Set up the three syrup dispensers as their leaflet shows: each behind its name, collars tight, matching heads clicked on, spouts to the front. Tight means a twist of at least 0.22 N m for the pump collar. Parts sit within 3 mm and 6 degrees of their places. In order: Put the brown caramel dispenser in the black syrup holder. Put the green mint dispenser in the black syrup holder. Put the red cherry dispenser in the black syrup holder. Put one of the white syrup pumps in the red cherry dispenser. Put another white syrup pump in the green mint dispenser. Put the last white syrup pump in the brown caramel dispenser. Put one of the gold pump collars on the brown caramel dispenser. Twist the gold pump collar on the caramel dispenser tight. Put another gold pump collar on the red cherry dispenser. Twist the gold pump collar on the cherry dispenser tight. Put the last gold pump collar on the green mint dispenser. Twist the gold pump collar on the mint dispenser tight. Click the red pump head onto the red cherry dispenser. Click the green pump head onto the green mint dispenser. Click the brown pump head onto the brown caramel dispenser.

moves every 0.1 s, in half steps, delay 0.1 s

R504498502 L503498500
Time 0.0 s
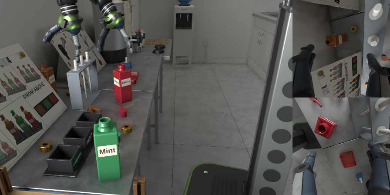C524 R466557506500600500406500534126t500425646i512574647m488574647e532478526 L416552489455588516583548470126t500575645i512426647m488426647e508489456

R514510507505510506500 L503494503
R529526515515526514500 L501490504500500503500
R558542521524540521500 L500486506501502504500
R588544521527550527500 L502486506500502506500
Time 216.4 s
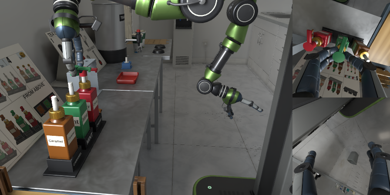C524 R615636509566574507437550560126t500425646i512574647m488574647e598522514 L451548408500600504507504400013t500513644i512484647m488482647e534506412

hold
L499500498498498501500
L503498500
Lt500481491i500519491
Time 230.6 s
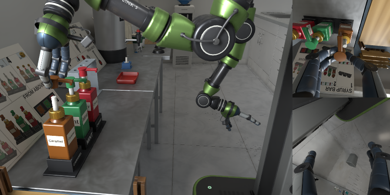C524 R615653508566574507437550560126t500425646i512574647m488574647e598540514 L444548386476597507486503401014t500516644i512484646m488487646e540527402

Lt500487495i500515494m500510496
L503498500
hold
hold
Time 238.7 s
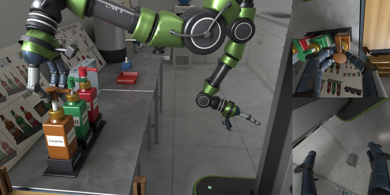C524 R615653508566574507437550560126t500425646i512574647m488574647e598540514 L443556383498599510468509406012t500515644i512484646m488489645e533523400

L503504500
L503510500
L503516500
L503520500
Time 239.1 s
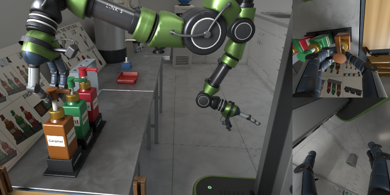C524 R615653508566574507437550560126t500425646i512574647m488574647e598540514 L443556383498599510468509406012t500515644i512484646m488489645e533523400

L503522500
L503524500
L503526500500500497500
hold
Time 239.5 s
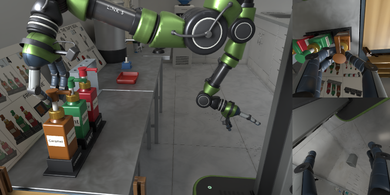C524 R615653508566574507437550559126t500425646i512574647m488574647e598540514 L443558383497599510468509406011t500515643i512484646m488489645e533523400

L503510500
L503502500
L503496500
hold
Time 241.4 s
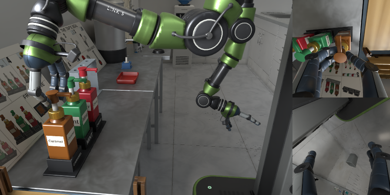C524 R615653508566574507437550560126t500425646i512574647m488574647e598540514 L443557383495599513471511405016t500518645i512482647m488488646e534523400

Lt500508500i500492499m500488500
Lt500516500i500484499m500478500
Lt500517500i500482500m500479500
Li500488500m500486500
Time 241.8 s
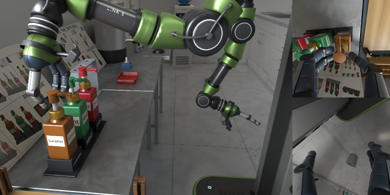C524 R615653508566574507437550560126t500425646i512574647m488574647e598540514 L443558383495599513471511405041t500530645i512471646m488472646e534523400

hold
Li500498500
Lt500501501
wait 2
L503480500m500499501
L504444499
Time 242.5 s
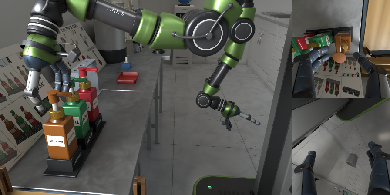C524 R615653508566574507437550560126t500425646i512574647m488574647e598540514 L443558383495599513471511405059t500539646i512463646m488463646e534523400

L528414489500500506500
L566398472498500510500
L605400453497500518500
L631408443496500522500
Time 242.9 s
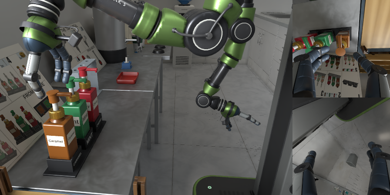C524 R615653508566574507437550560126t500425646i512574647m488574647e598540514 L446547381493599513471510405060t500539646i512463646m488462647e535524399

L644420437497500524500
L649432436497500524500
L639452439497500521500
L620476448496500517500
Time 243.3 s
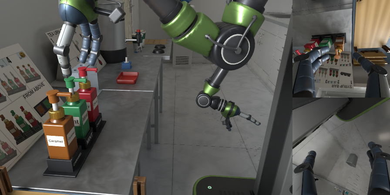C524 R615653508566574507437550560126t500425646i512574647m488574647e598540514 L465534373481598511470505405060t500539646i512463646m488462647e550532396

L587494463498500510500
L551500479500500506500
hold
hold
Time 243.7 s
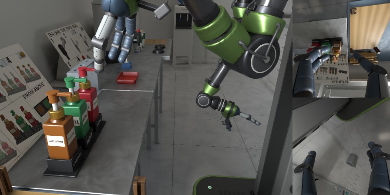C524 R615653508566574507437550560126t500425646i512574647m488574647e598540514 L484530364472595510470501405060t500539646i512463646m488462647e563536396

L503500500
hold
hold
hold
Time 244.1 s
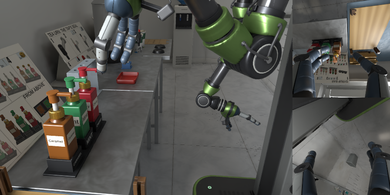C524 R615653508566574507437550560126t500425646i512574647m488574647e598540514 L484530364471595510470501405060t500539646i512463646m488462647e564537396

hold
hold
hold
hold
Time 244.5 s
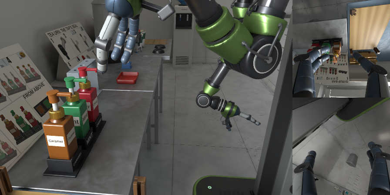C524 R615653508566574507437550560126t500425646i512574647m488574647e598540514 L484530364471595510470501405060t500539646i512463646m488462647e564537396

hold
hold
hold
hold
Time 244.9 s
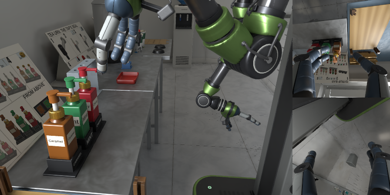C524 R615653508566574507437550560126t500425646i512574647m488574647e598540514 L484530364471595510470501405060t500539646i512463646m488462647e564537396

done
